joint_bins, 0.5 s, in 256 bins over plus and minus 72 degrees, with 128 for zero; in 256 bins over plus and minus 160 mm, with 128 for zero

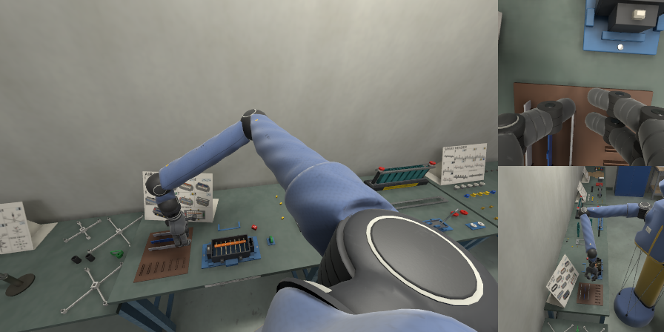R joints 88 30 -113 107 -70 -9 17, 675 -119 91, -1 -4 -100, -85 52 -1, 12, tips 0 -18 177, 15 17 178, -15 16 178. Torso joints 899. Base. Camera 125 -63 874, 61 -52 -60, -65 -76 0

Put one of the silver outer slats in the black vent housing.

124 118 129 111 132 131 122 21 128 128 128 128 128 128 128 128 128 128 128 128 128
